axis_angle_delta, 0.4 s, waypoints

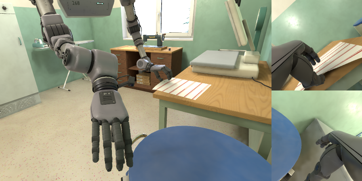R 732 -115 873, 22 -13 -97, 97 -11 23, 96, tips 15 -12 123, 26 105 124, 5 106 125, -16 106 122, -40 102 103. L 194 426 789, 57 30 -77, -70 -30 -64, 36, tips 15 -20 124, 23 -71 125, 5 -72 125, -13 -72 122, -34 -74 110. Base. Camera 1012 -196 1136, -83 40 -38, 44 90 -4

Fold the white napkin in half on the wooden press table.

right position: 0.0 0.0 0.0
left position: -0.4 -0.2 -0.4; gripper: 2.5; thumb: 0.0 -0.4 0.0; index: 0.0 0.8 0.0; middle: 0.0 0.8 0.0; ring: 0.0 0.8 0.0; little: 0.2 0.7 0.0
base: 0.0 0.0 0.0
